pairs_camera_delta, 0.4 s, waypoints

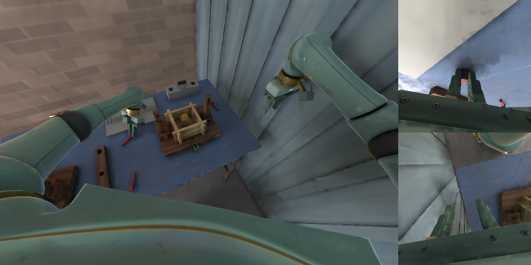R 277 -95 518, 0 55 84, -91 35 -23, 45. L -355 6 707, -27 84 47, 85 44 -29, 13. Base. Camera 614, 0 -55 -84

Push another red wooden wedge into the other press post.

R: position x=+0 y=+0 z=+0 rotation rx=-0.1 ry=+0.0 rz=+0.1 | L: position x=+1 y=-19 z=-26 rotation rx=+0.4 ry=-0.6 rz=-0.4 grip=-13 | base forward=+0 left=+0 turn_left=+0.0
